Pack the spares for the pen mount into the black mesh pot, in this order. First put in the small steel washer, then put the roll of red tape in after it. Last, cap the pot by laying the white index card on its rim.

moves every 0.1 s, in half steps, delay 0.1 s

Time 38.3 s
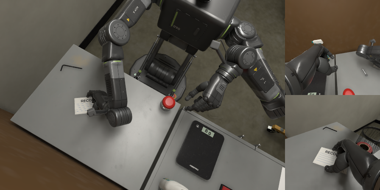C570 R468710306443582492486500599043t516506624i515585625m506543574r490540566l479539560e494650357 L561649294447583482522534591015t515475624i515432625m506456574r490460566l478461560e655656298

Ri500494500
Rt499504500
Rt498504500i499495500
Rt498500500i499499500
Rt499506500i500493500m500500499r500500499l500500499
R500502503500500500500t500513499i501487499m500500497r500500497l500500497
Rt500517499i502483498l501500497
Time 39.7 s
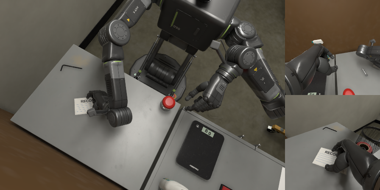C570 R468710306443582492486500599037t517510625i516580626m506544567r490540560l479540554e494651357 L561649294447583482522534591015t515475624i515432625m506456574r490460566l478461560e655656298

R497484503
R499470501
R500456503m500501498r499501499l500501499 L500496503
R496438501500496500500
R489422497500490500500
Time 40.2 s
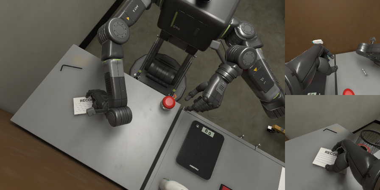C570 R468706306443582492486500599037t516510624i516580626m506544564r490541557l479540552e493648358 L560649294447583482522534591015t515475624i515432625m506456574r490460566l478461560e655656298

R484406491500484500500r500502499l500501499
R485398492500478500500
R506402513500470500500
R536418540500466500500
R563446562500468500500e467422559
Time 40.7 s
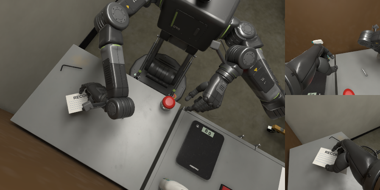C570 R466684305445582484471500596037t516510624i516580626m506545563r490543556l478542550e490633363 L561649293447583482522534591015t515475624i515432625m506456574r490460566l478461560e655656298

R578470573500472500500e487420554
R582488577500474500500e508416549
R583492579500476500500e514426543
R575496572501480499500e523434535
R566496562501482499500e522448528
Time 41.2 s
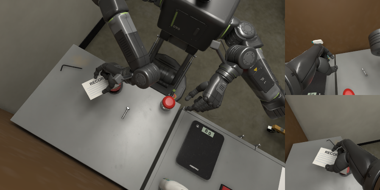C570 R484676320450581469447500585037t516510624i516580626m506545563r490543556l478542550e488613376 L561649294447583482522534591015t515475624i515432625m506456574r490460566l478461560e655656298

R551496548501486499500e516464521
R538498536501490499500
R519498521
hold
hold
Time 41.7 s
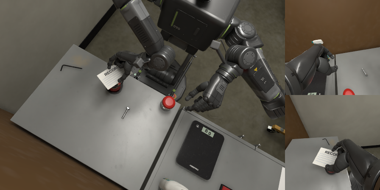C570 R496675331454582465438500579037t516510624i516580626m506545563r490543556l478542550e491605381 L561649293447583482522534591015t515475624i515432625m506456574r490460566l478461560e655656298

R500498503
hold
hold
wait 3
R496512504
R494524505
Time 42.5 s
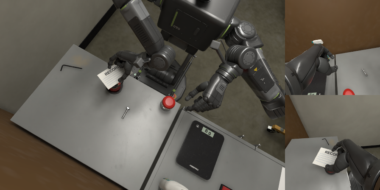C570 R496675331455582465438500579037t516510624i516580626m506545563r490543556l478542550e491605381 L560649293447583482522534591015t515475624i515432625m506456574r490460566l478461560e655656298

R494534505
R496534504
R498528504
R498520504
R500514503
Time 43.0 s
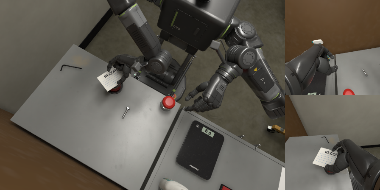C570 R495683331455582465438499579037t516510624i516580626m506545563r490543556l478542550e490609378 L560649293447583482522534591015t515475624i515432625m506456574r490460566l478461560e655656298

R500510503
hold
hold
Rt500512499i500489498m500500502r500499502l500499501
Rt499503500i499499500m500499507r500499503l501499503
Rt499497500i499506500m500499507r500498508l501497506
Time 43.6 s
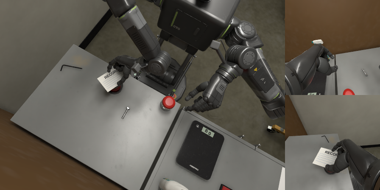C570 R495685331455582465438500579037t516510624i516580626m506545564r490543557l478541551e490610377 L560649293447583482522534591015t515475624i515432625m506456574r490460566l478461560e655656298

Rt500496500i500508500m500500506r500499505l501498507
Rt500495500i500508500m500500506
Rt500498500i500503500r500500502
Rl500500502
Ri500499500r500500502
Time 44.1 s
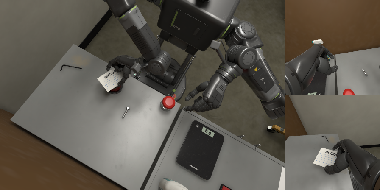C570 R495685331455582465438500579045t515506624i515588626m506544574r490541564l479539559e490610377 L560649293447583482522534591015t515475624i515432625m506456574r490460566l478461560e655656298

Rr500500502
hold
Rr500499501
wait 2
R500490503
R498480504
R496466504499498499500
R488454508500496500500
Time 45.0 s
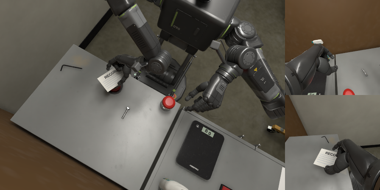C570 R495683332455582465438500579044t515506624i515588626m506544574r490540566l479539560e490609378 L560649293447583482522534591015t515475624i515432625m506456574r490460566l478461560e655656298

R472438517500490500500
R457428527500484500500e469464576
R443430535500478500500e458466594
R440440538500476500500
R447456531499480501500
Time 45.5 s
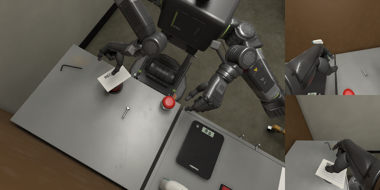C570 R486668336460582460429500571044t515506624i515588626m506544574r490540566l479539560e484602393 L560649294447583482522534591015t515475624i515432625m506456574r490460566l478461560e655656298

R462470523499486501500
R479482513
R493492507500498500500
hold
R501498501
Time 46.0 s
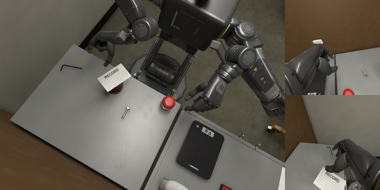C570 R480663340463582456423500564044t515506624i515588626m506544574r490540566l479539560e477602405 L560649293447583482522534591015t515475624i515432625m506456574r490460566l478461560e655656298

hold
hold
hold
hold
L500498503
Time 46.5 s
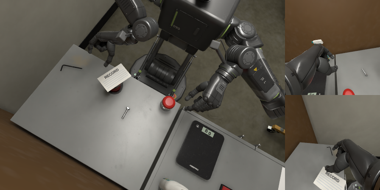C570 R480663340463582456423500564044t515506624i515588626m506544574r490540566l479539560e477602405 L560649294447583482522534591015t515475624i515432625m506456574r490460566l478461560e655656298

hold
hold
hold
hold
hold
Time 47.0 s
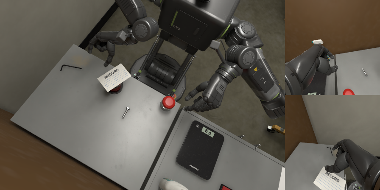C570 R480663340463582456423500564044t515506624i515588626m506544574r490540566l479539560e477602405 L560649294447583482522534591015t515475624i515432625m506456574r490460566l478461560e655656298

done
